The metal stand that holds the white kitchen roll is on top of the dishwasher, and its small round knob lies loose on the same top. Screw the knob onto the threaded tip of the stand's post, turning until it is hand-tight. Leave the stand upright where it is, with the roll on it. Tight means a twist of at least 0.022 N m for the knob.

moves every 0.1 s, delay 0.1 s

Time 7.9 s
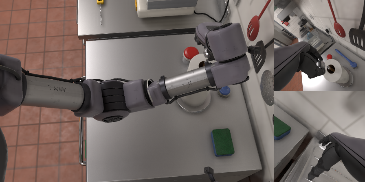C565 R577752273500600500600500508096t515488623i526605624m505606625r484606622l460602603e495665226 L557685370500600499499499400025t515475624i522436626m505435625r488457556l472460551e486671323

L500500499500479500500
L500500499500487500500
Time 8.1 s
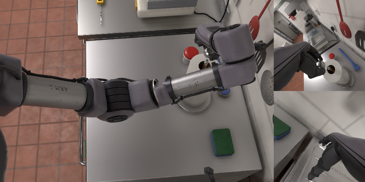C565 R577752273500600500600500508096t515488623i526605624m505606625r484606622l460602603e495665226 L557685370500600500515500401025t515475624i522436626m505435625r488457556l472460551e489668322

hold
L500500500
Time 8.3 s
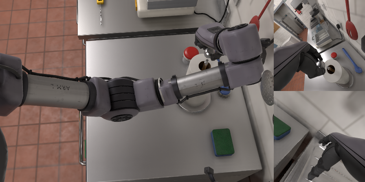C565 R577752273500600500600500508096t515488623i526605624m505606625r484606622l460602603e495665226 L557685370500600500527500404025t515475624i522436626m505435625r488457556l472460551e491666322

hold
hold
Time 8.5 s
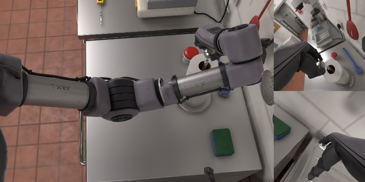C565 R577752273500600500600500508096t515488623i526605624m505606625r484606622l460602603e495665226 L557685370500600500527500404025t515475624i522436626m505435625r488457556l472460551e491666322

hold
hold
L501505501
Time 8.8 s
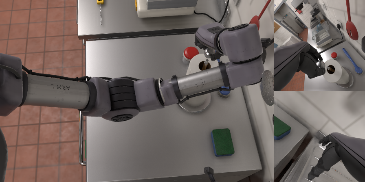C565 R577752273500600500600500508096t515488623i526605624m505606625r484606622l460602603e495665226 L557685370500600500526500404025t515475624i522436626m505435625r488457556l472460551e491666322

L503512502
L502517503
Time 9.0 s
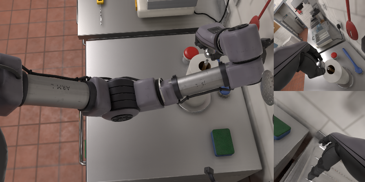C565 R577752273500600500600500508096t515488623i526605624m505606625r484606622l460602603e495665226 L557685370500600500526500404025t515475624i522436626m505435625r488457556l472460551e491666322

L501517502
L500515500
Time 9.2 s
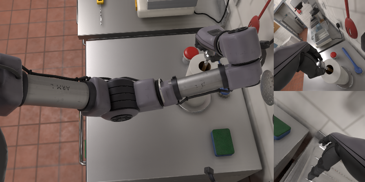C565 R577752273500600500600500508096t515488623i526605624m505606625r484606622l460602603e495665226 L558689370500600500526500404025t515475624i522436626m505435625r488457556l472460551e490667322

L500511499
L500508500
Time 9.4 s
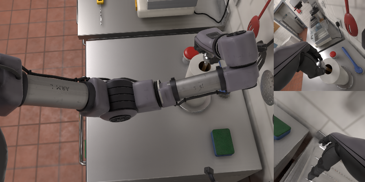C565 R577752273500600500600500508096t515488623i526605624m505606625r484606622l460602603e495665226 L557693370500600500526500404025t515475624i522436626m505435625r488457556l472460551e490667322

L500505500
L500503500
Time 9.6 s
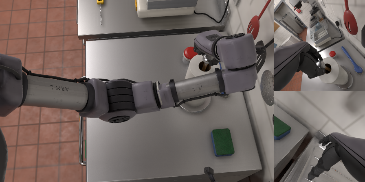C565 R577752273500600500600500508096t515488623i526605624m505606625r484606622l460602603e495665226 L557695370500600500526500404025t515475624i522436626m505435625r488457556l472460551e489668321

L500502500
L500503500
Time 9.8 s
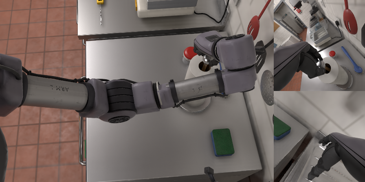C565 R577752273500600500600500508096t515488623i526605624m505606625r484606622l460602603e495665226 L558695370500600500526500404025t515475624i522436626m505435625r488457556l472460551e489668321

L500504500
hold
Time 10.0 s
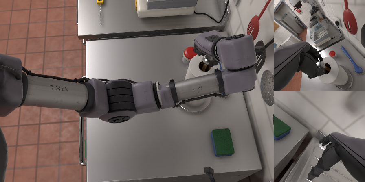C565 R577752273500600500600500508096t515488623i526605624m505606625r484606622l460602603e495665226 L558695370500600500526500404024t515475624i522436626m505435625r488457556l472460551e489668321

hold
L499503500500506500500
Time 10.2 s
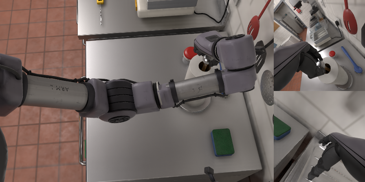C565 R577752273500600500600500508096t515488623i526605624m505606625r484606622l460602603e495665226 L558695371500600500526500404024t515475624i522436626m505435625r488457556l472460551e489668321

L499503499500518500500
L500503499500531500500
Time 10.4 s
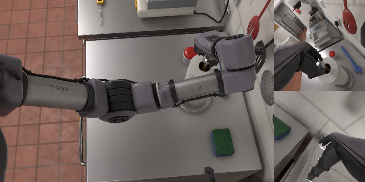C565 R577752273500600500600500508096t515488623i526605624m505606625r484606622l460602603e495665226 L558695371500600500523500403024t515475624i522437626m505435625r488457556l472460551e488669321

L500503499500542500500
L499503499500548500500
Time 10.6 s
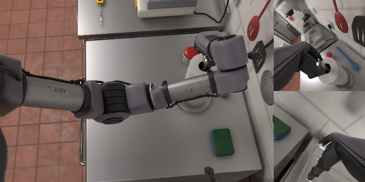C565 R577752273500600500600500508096t515488623i526605624m505606625r484606622l460602603e495665226 L558695370500600500501500400024t515475624i522437626m505435625r488457556l472460551e484673322

L499502499500550500500
L499502500500549500500
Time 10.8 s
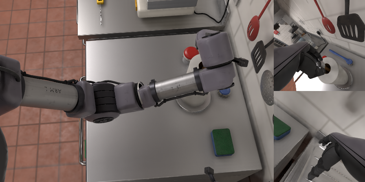C565 R577752273500600500600500508096t515488623i526605624m505606625r484606622l460602603e495665226 L558695370500600500466500406025t515476624i522437626m505435625r488457556l472460551e477677325

L499502500500550500500
L499502500500550500500
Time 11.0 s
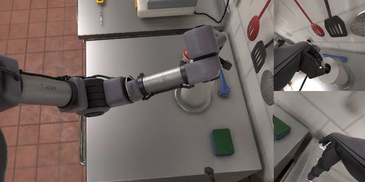C565 R577752273500600500600500508096t515488623i526605624m505606625r484606622l460602603e495665226 L558695370499600500435500424025t515476624i522437626m505436625r488457556l472460551e470680331

L499502500500550499500
L499502500499550499500
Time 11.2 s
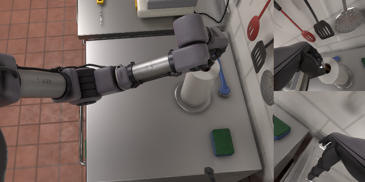C565 R577752273500600500600500508096t515488623i526605624m505606625r484606622l460602603e495665226 L558695370499600500411499454025t516476624i522437626m505436625r488457556l472460551e464679340

L499501500499549500500
L499501500499550500500t499486497m500503499
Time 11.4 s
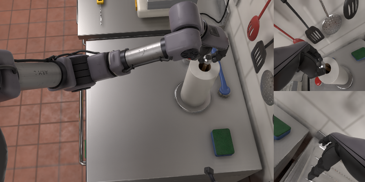C565 R577752273500600500600500508096t515488623i526605624m505606625r484606622l460602603e495665226 L558695369499600501401499489025t516476624i522437626m505436625r488457556l472460551e460676349

L499501501499550500500
L499500501499549499500
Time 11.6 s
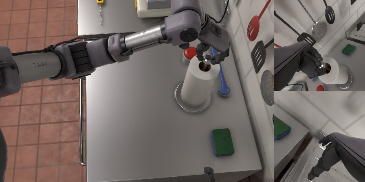C565 R577752273500600500600500508096t515488623i526605624m505606625r484606622l460602603e495665226 L557695369499600501404499526025t516476624i522437626m505436625r488457556l472460551e461671355

L499500502499550499500
L499501502499550500500
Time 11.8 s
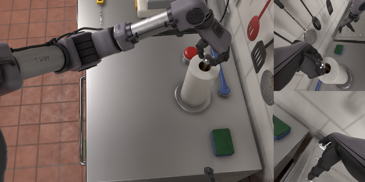C565 R577752273500600500600500508096t515488623i526605624m505606625r484606622l460602603e495665226 L557695369499600501419499559025t515476624i522437626m505436625r488457556l472460551e466666358

L500500501499547500500
L500500500500540500500
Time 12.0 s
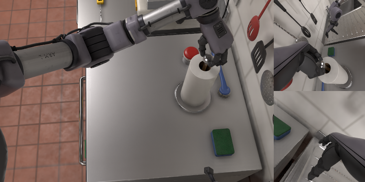C565 R577752273500600500600500508096t515488623i526605624m505606625r484606622l460602603e495665226 L557695369500600500447500585025t515475624i522436626m505435625r488457556l472460551e476660357

L500500500500531500500
L500499499500518500500
